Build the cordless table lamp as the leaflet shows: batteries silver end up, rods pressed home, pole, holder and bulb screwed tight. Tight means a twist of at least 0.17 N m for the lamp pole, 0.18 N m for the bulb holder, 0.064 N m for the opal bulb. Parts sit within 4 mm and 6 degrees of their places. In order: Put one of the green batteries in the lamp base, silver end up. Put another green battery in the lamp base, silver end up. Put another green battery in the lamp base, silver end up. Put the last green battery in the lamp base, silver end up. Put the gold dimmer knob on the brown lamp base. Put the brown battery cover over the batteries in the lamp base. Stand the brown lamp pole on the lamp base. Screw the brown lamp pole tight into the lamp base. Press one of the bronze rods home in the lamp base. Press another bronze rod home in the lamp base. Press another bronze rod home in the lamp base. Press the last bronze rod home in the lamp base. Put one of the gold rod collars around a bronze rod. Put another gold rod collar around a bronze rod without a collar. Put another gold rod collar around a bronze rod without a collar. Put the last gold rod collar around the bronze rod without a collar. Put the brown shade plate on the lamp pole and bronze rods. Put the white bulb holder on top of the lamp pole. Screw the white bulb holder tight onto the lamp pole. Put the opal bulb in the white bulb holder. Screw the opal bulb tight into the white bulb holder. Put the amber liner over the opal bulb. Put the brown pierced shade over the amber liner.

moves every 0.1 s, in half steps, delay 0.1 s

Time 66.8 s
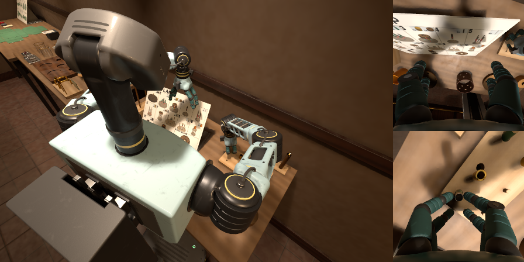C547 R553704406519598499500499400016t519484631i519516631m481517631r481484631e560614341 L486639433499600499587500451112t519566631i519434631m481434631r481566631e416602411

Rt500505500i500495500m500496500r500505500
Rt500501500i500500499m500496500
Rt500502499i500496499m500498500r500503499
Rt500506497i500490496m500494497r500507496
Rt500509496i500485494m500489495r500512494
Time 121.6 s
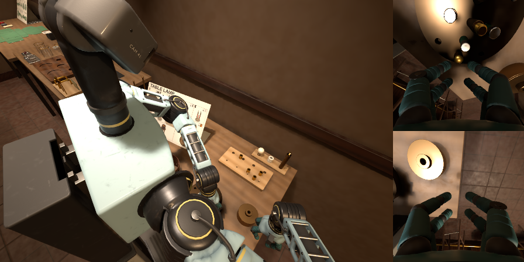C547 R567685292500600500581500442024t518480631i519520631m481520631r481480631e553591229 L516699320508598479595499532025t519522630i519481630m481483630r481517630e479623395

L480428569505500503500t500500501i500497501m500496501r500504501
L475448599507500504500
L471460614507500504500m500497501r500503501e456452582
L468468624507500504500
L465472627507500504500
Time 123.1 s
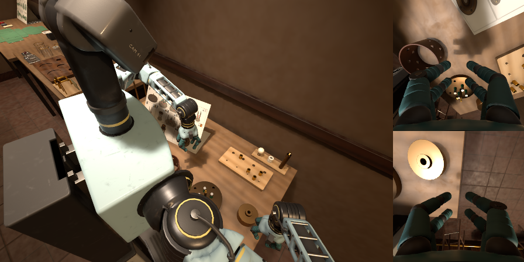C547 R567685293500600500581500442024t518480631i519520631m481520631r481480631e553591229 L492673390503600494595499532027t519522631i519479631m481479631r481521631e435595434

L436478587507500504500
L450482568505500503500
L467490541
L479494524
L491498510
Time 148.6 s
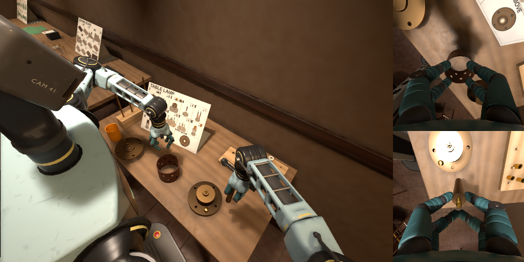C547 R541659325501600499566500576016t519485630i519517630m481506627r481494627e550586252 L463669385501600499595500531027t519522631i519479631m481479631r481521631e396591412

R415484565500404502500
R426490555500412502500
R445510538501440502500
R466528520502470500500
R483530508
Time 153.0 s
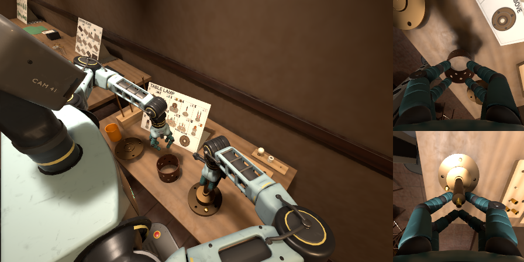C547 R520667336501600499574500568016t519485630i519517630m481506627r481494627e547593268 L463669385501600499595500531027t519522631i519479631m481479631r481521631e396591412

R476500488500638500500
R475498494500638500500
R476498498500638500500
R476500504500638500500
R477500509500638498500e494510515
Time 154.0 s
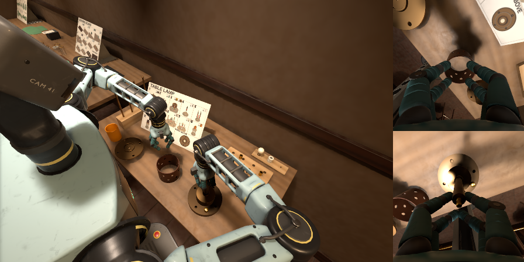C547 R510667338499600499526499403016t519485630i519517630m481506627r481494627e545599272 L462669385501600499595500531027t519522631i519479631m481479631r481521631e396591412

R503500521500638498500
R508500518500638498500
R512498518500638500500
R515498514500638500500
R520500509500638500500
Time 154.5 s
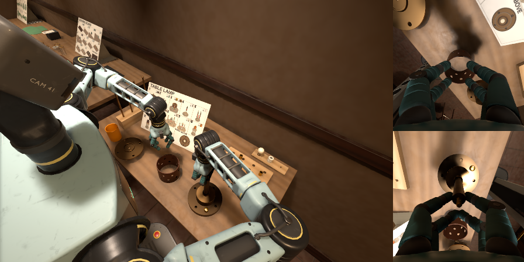C547 R511667344499600499431499428016t519485630i519517630m481506627r481494627e543604274 L462669386501600499595500531027t519522631i519479631m481479631r481521631e396591412

R521500505500638498500
R522500502500638498500
R522500495500638498500
R523502491500638500500
R519500488500634500500
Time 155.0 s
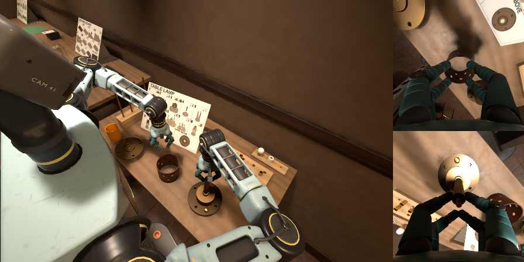C547 R517668346500600500403499522016t519485630i519517630m481506627r481494627e543608272 L462669386501600499595500531027t519522631i519479631m481479631r481521631e396591412

R516500486500616500500e502510486
R510500486500592500500
R505500489500558500500
hold
hold
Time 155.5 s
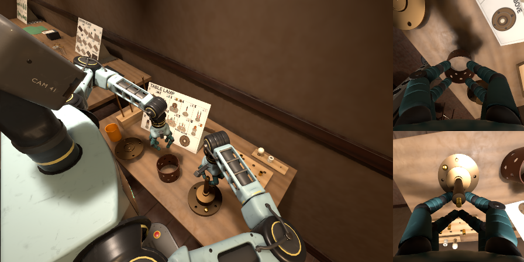C547 R520668344500600500434500575016t519485630i519517630m481506627r481494627e543609270 L462669385501600499595500531027t519522631i519479631m481479631r481521631e396591412

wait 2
R497502497t500505498i500490496m500496498r500504498
R497502497500498500500t500501500i500501500m500499500r500499500
R497502497500494500500t500498500i500502500m500502500r500498500
R497500497500488500500t500496500i500504500m500504500r500496500
R494500500500466500500t500496500i500504500m500505500r500496500
R489498503500440500500
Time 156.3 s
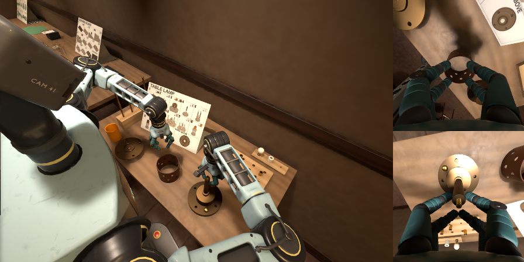C547 R519668344500600500432500573023t519481631i519520630m481509627r481491627e543609270 L462669385501600499595500531027t519522631i519479631m481479631r481521631e396591412

R484498506500404500500i500501500m500507502r500493502
R480498505500378500500m500509503r500492503
R479498503500362500500t500499501m500508503r500492503
R478500498500356500500i500500501m500506502r500494502
R479498495500354500500t500499500m500504501r500496501
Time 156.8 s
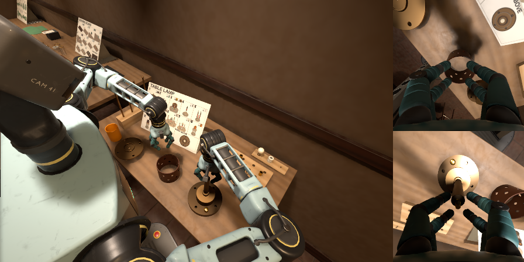C547 R515668345500600500400500503027t519479631i519522630m481518630r481481630e542606274 L462669385501600499595500531027t519522631i519479631m481479631r481521631e396591412

R478500488500354500500
R481498485500354500500
R483500479500354502500
R488498476500354502500
R492496473500354502500m500501500
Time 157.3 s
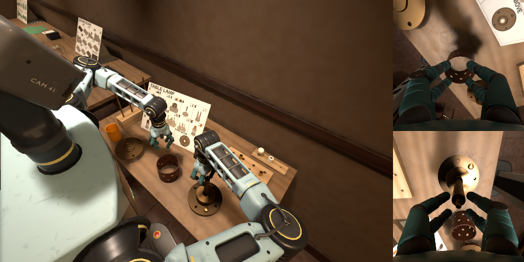C547 R511668343500600499442500419028t519478631i519522631m481521631r481479631e543603274 L462669385501600499595500531027t519522631i519479631m481479631r481521631e396591412

R498496475502354500500
R505498474500354500500
R508500475500354500500e510476486
R512500478500354500500e510474486
R515500481500354502500
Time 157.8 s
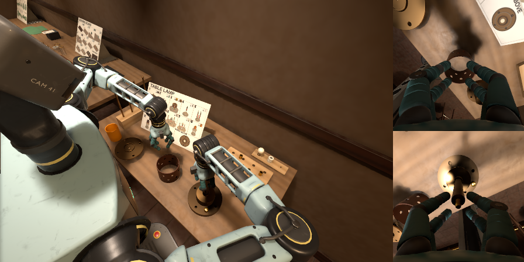C547 R511668337500600499545499411028t519478631i519522631m481522631r481479631e545599271 L462669385501600499595500531027t519522631i519479631m481479631r481521631e396591412

R520500485500354502500
R521500489500352500500
R522498495500352500500
R522498502500354500500
R521498505500354500500
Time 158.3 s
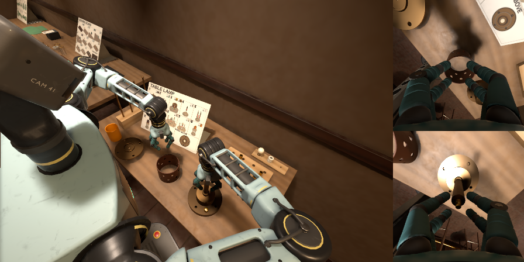C547 R516668335500600500600500500028t519478631i519522631m481522631r481479631e547595268 L462669385501600499595500531027t519522631i519479631m481479631r481521631e396591412

R520498509500354500500
R515498512500354500500
R512500518500354500500
R508500518500356500500
R506500518500374500500
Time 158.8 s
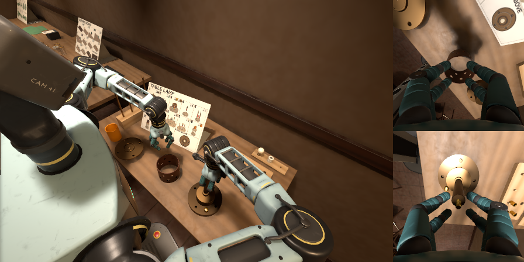C547 R521668339500600500537500593028t519478631i519522631m481522631r481479631e547592270 L462669385501600499595500531027t519522631i519479631m481479631r481521631e396591412

R501498513500400500500
R500498506500438500500
hold
hold
hold
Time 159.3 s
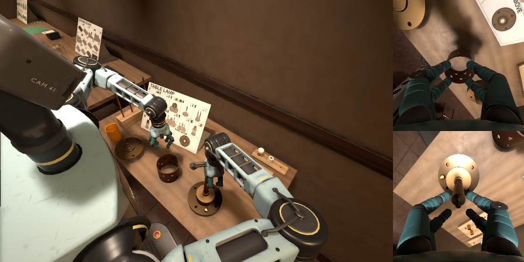C547 R521668342500600500482500598028t519478631i519522631m481522631r481479631e546592272 L462669385501600499595500531027t519522631i519479631m481479631r481521631e396591412

hold
Rt500506500i500493500m500495500r500505500
R499500498500502500500t500503500i500497499m500498500r500501500
R499500498500504500500t500505499i500491497m500492498r500508498
R499500496500510500500t500505500i500494500m500495500r500504500
R500498492500532500500t500499500i500501500
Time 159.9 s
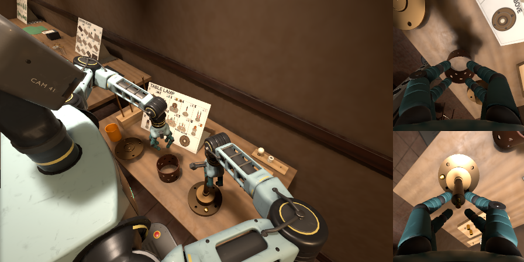C547 R521668342500600500482500598019t519482631i519517630m481517630r481483630e546592272 L462669385501600499595500531027t519522631i519479631m481479631r481521631e396591412

R500498485502560500500t500499500m500497501r500503501e505494489
R499500481502594500500m500496501r500503501e506496485
R495500478500622500500t500502500i500497500m500499500r500501500e504504485
R491498479500638500500t500507498i500489497m500492497r500507497e504508485
R485498480500644500500t500512496i500482493m500486493r500514493
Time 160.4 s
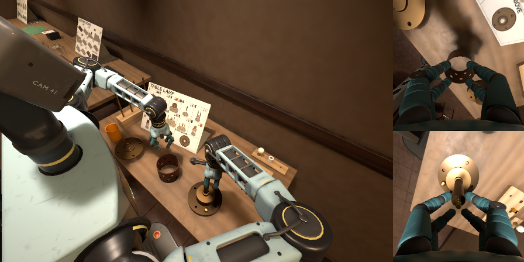C547 R521668339500600500531500595021t519482631i519518631m481513631r481487631e547591270 L462669385501600499595500531027t519522631i519479631m481479631r481521631e395591412

R484500483500646500500t500513495i500480492m500484492r500516492
R481498485500648500500
R480500491500648500500t500513495i500480492
R477500494500648500500
R477500500500648500500
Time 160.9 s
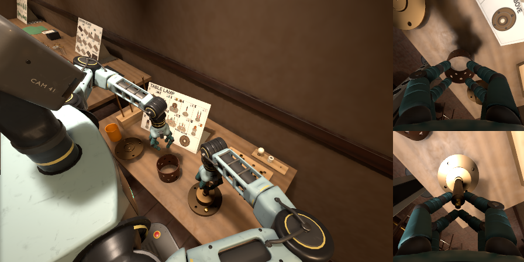C547 R517668335500600500600500507016t518484631i519515631m481505628r481494628e547595268 L462669385501600499595500531027t519522631i519479631m481479631r481521631e396591412

R478500505500648500500
R481500510500648500500
R484500514500648500500e492516516
R487500517500646500500e491514518
R493500519500646500500
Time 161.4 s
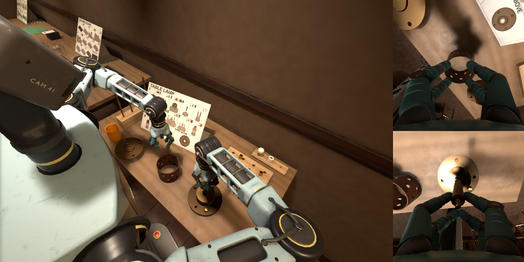C547 R511668337500600499551500414016t518484631i519516631m481505628r481494628e545599271 L462669385501600499595500531027t519522631i519479631m481479631r481521631e396591412

R497500520500646498500
R503500521500648498500
R508500518500648498500
R513500516502648500500
R517500513502646500500
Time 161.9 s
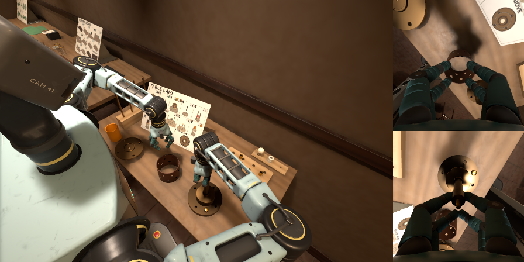C547 R511668342500600499457499410016t518484630i519516631m481505628r481494628e544602274 L462669385501600499595500531027t519522631i519479631m481479631r481521631e396591412

R520500509502648500500
R521500505500648500500
R523500500500648500500
R522500495500646498500
R521500491500642498500
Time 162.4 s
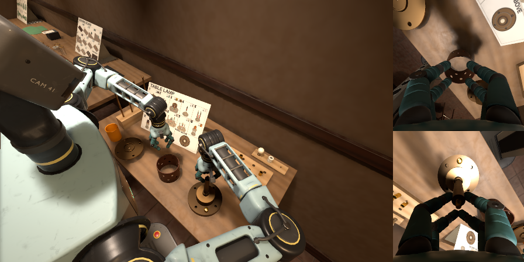C547 R516668345499600500400499509016t518484630i519516631m481505628r481494628e543607272 L462669386501600499595500531027t519522631i519479631m481479631r481521631e396591412

R517500490500624500500e501510488
R513500489500600500500
R506500491500562500500
R503500495
hold
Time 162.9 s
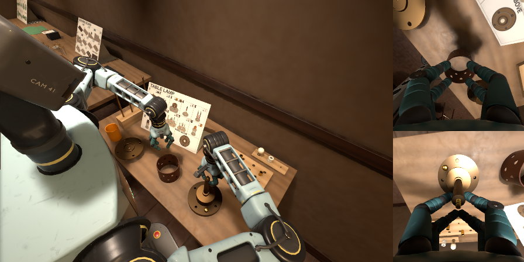C547 R519668344500600500434500575016t518484630i519516631m481505628r481494628e543609270 L462669385501600499595500531027t519522631i519479631m481479631r481521631e396591412

R500500498500502500500
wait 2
Rt500506498i500489496m500495498r500505498
R501500496500498500500t500501500i500501500m500499500r500499500
R501500496500494500500t500498500i500502500m500502500r500498500
R500500498500488500500t500496500i500504500m500504500r500496500
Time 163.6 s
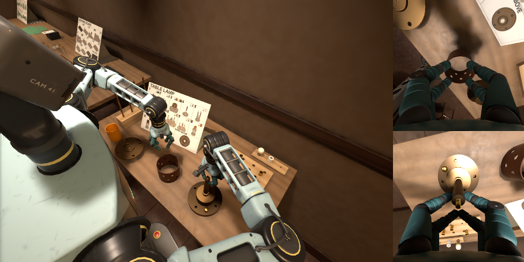C547 R519668344500600500436500576017t518484631i519517631m481506628r481493628e543609270 L462669385501600499595500531027t519522631i519479631m481479631r481521631e396591412

R498500501502466500500t500494500i500504500m500510501r500492501
R493500504502440500500t500496500i500504499m500512502r500490502
R486500507500406500500i500502499m500510502r500490502
R482498508500378498500i500501500m500507502r500493502
R478498505500362498500
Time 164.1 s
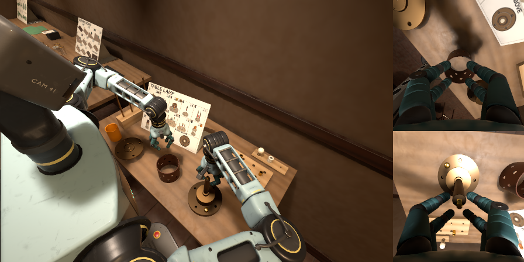C547 R518668345499600500415499552028t518478631i519522631m481517630r481483630e543608271 L463669385501600499595500531027t519522631i519479631m481479631r481521631e396591412

R475500500500356500500m500503501r500497501
R477498494500354500500
R479500486500354500500
R482498483500354500500
R483500479500354500500
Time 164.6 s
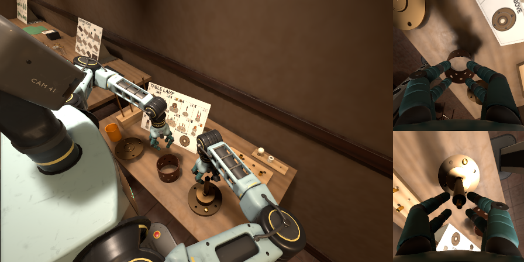C547 R512668344500600500418500442029t518478631i519523631m481522631r481478631e543604274 L462669386501600499595500531027t519522631i519479631m481479631r481521631e396591412

R489498477500352500500
R492498475500352502500
R498498475500354502500
R504498476500354500500
R508500475500354500500e510476486
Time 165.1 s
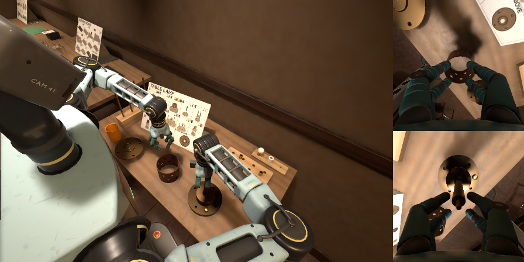C547 R511668339500600500514500401029t518478631i519523631m481522631r481478631e545600272 L462669385501600499595500531027t519522631i519479631m481479631r481521631e396591412

R512500478500354500500e510474486
R515500481500354500500
R519498484500352500500
R521498489500352500500
R522498493500352500500
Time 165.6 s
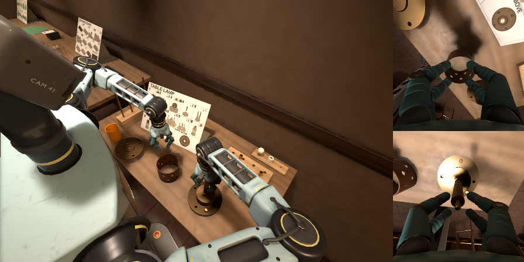C547 R515668335500600500594500467029t518478631i519523631m481522631r481478631e547595268 L462669385501600499595500531027t519522631i519479631m481479631r481521631e396591412

R523500500500354500500
R522500504500354500500
R520500511500354500500
R515500514500354500500
R512500518500352500500
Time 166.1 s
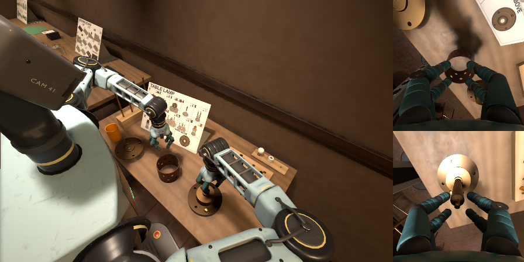C547 R520668336500600500580500560029t518478631i519523631m481522631r481478631e547593268 L462669385501600499595500531027t519522631i519479631m481479631r481521631e396591412

R508498518500356500500
R504498517500374500500
R501498513500400500500
R499500506500438500500
hold
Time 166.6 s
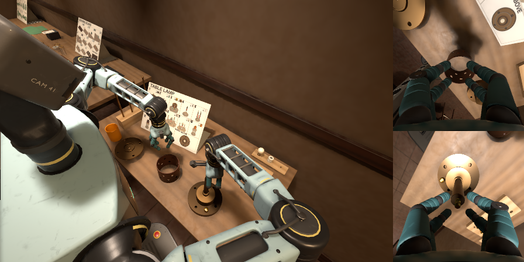C547 R521668341500600500489500599029t518478631i519523631m481522631r481478631e546592272 L462669385501600499595500531027t519522631i519479631m481479631r481521631e396591412

hold
hold
hold
Rt500511500i500488500m500489500r500511500
Rt500502500i500495499m500495499r500505499
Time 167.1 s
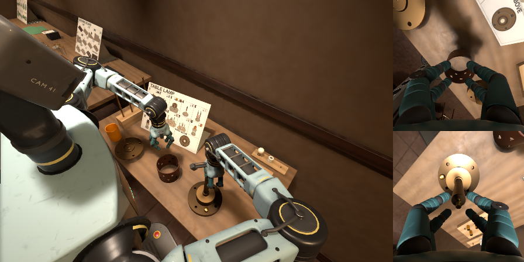C547 R521668342500600500481500598028t518478631i519522631m481522631r481478631e546592272 L462669385501600499595500531027t519522631i519479631m481479631r481521631e396591412

R500498498502504500500t500502500i500496500m500496500r500503500
R501498496502510500500t500499500m500495500r500505500
R500498492500532500500i500499500m500496500r500504500e500496500
R499498487500560500500m500496500r500505500e501498496
R496498483500594500500t500504499i500492498m500495498r500505498e505496487
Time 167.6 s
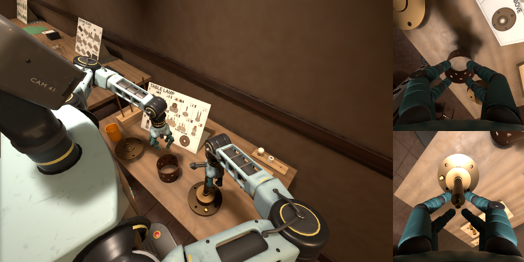C547 R521668341500600500498500600020t518481631i519518631m481512631r481488631e546591272 L462669385501600499595500531027t519522631i519479631m481479631r481521631e396590412

R495500478500622500500t500509497i500485494m500489495r500511495e506502483
R489500477500638500500t500514495i500480491m500484492r500515492e503510486
R485500478500646500500e504510485
R482498481500648500500t500513495i500480492m500488494r500511495
R479498486500648500500
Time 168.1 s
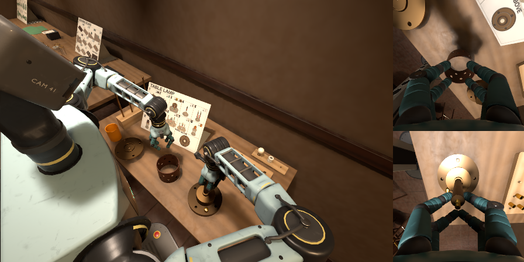C547 R519668336500600500582500557016t518483631i519515631m481506628r481494628e547593268 L463669385501600499595500531027t519522631i519479631m481479631r481521631e396591412

R477498492500648500500
R476498496500646500500
R477498502502646500500
R480498507502648500500
R481498512500648500500
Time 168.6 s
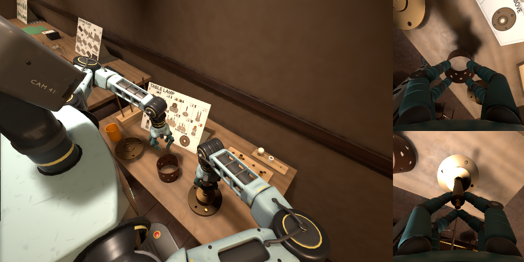C547 R514668335500600500589500454016t518483631i519515631m481505628r481494628e546596269 L462669385501600499595500531027t519522631i519479631m481479631r481521631e396591412

R484498514500648500500
R489498518500648500500
R493498521502648500500
R498498522502648500500
R504498524500646498500e490516516
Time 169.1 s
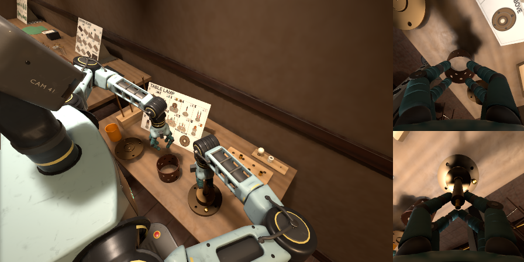C547 R510668340499600500499500400016t518484631i519515631m481505628r481494628e545601272 L462669385501600499595500531027t519522631i519479631m481479631r481521631e396591412

R509498521500646500500e490514516
R513498520500646498500e494510509
R517500515500648498500
R520498511500648498500
R523498506500648500500
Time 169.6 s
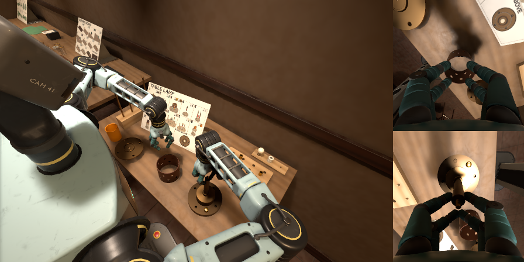C547 R513668345500600500410500455016t518484630i519516632m481505628r481494628e543604274 L462669385501600499595500531027t519522631i519479631m481479631r481521631e396591412

R525498500502646500500
R526498496500646498500
R525498492500644498500
R519498488500626500500i499479490
R516498487500600500500
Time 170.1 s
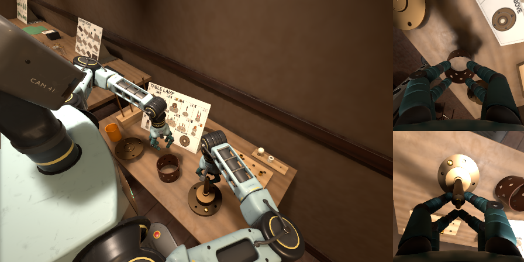C547 R518668345500600500418500557016t518484630i519516631m481505628r481494628e542609271 L462669385501600499595500531027t519522631i519479631m481479631r481521631e396591412

R511498490500562500500
hold
hold
hold
hold
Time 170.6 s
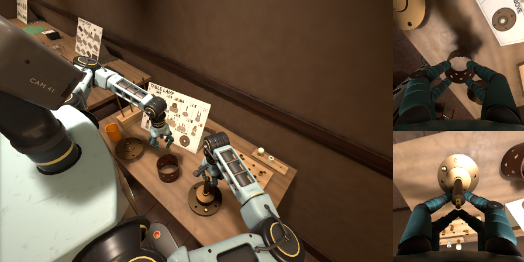C547 R520668344500600500436499577016t518484630i519516631m481505628r481494628e542610270 L462669385501600499595500531027t519522631i519479631m481479631r481521631e396591412

Rt500506498i500489496m500494497r500506497
R500498498t500499500i500499500m500501500r500501500
R500498498500494500500t500498500i500502500m500502500r500498500
R498498500500486500500t500496500i500504500m500504500r500496500
R496500501500464500500t500494500i500505499m500510501r500490501
R491500504500438500500t500496500i500504499m500511502r500488502
R484500504500406500500t500499500m500510502r500490502
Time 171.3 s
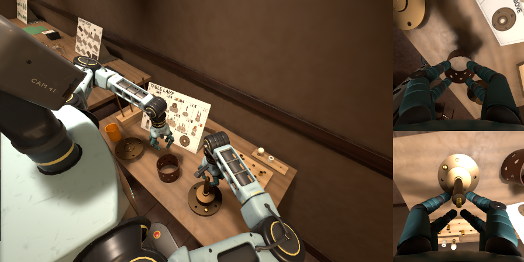C547 R519668345500600500427500569027t518478631i519521631m481513629r481487629e542610270 L463669385501600499595500531027t519522631i519479631m481479631r481521631e396591412

R481500503500378500500i500501500r500493502
R477500500500362500500m500504501r500496501
R478500498500354500500
R477500494502354500500i500499500e503476511
R478498488502354500500m500501500r500499500
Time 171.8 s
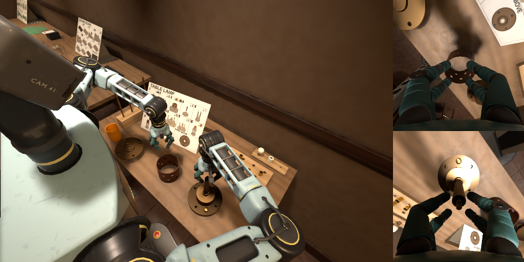C547 R514669345500600500402500482028t518478631i519523631m481521631r481479631e542607273 L462669385501600499595500531027t519522631i519479631m481479631r481521631e396591412

R480498482502354500500
R483498479500354500500
R488498476500352500500
R494498476500354500500
R498498475500354500500
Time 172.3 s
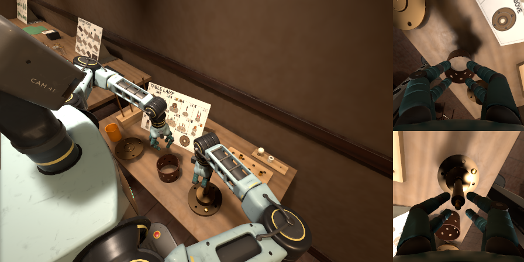C547 R510669341499600500470500404028t518478631i519522631m481522631r481478631e544602273 L462669385501600499595500531027t519522631i519479631m481479631r481521631e396591412

R505498474500354500500
R506498475500352500500
R512498478500352500500
R515498481500354500500
R520498485500354500500
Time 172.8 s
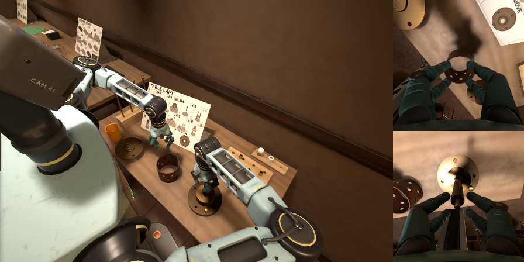C547 R513668335500600500578500438027t518478631i519522631m481522631r481478631e546597269 L462669385501600499595500531027t519522631i519479631m481479631r481521631e396591412

R521498489500354500500
R522498493500352500500e506474493
R523498500500352500500
R522498504500354500500
R520498511500354500500
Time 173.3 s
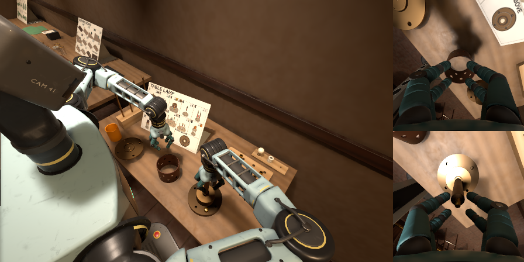C547 R519668335500600500591500541027t518478631i519522631m481522631r481478631e547593268 L462669385501600499595500531027t519522631i519479631m481479631r481521631e396591412

R517498515500354500500
R512498519500352500500
R507498520500356500500
R504498517502374500500
R501500513502400500500
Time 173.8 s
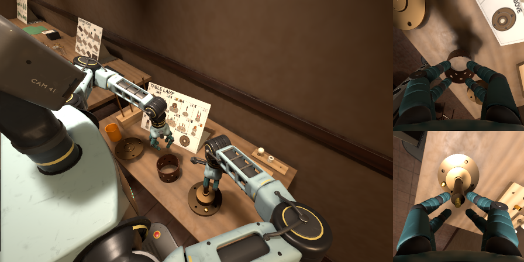C547 R521668340500600500517500599027t518478631i519522631m481522631r481478631e547591270 L462669385501600499595500531027t519522631i519479631m481479631r481521631e396591412

R500500506500438500500
hold
hold
hold
hold
